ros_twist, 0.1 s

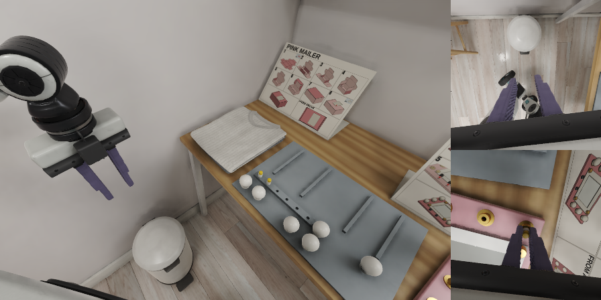R 422 -561 53, 0 0 -100, 79 -62 0, 13. L 319 303 224, 0 0 -100, 86 -51 0, 36. Base. Camera 148 19 585, 67 16 -73, 23 -97 0

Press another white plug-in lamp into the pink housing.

right_twist: {linear: {x: 0.000, y: 0.000, z: -0.012}, angular: {x: 0.00, y: 0.00, z: 0.00}}
right_gripper: {position: 0.000}
left_twist: {linear: {x: 0.000, y: 0.000, z: 0.000}, angular: {x: 0.00, y: 0.00, z: 0.00}}
left_gripper: {position: 0.036}
cmd_vel: {linear: {x: 0.000, y: 0.000}, angular: {z: 0.00}}
